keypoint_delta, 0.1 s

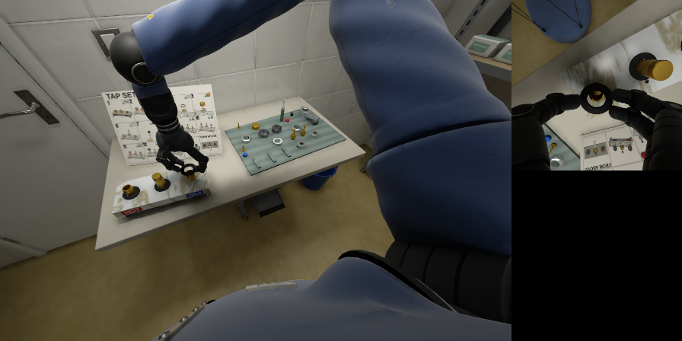R -243 479 410, 0 100 0, -98 0 20, 44, tips 0 -36 160, 15 32 160, -15 31 160. Base. Camera 592, 0 77 64, 100 0 0

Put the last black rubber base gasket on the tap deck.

R499504500485500503515501497t500505498i500496499m500497499 B500500500
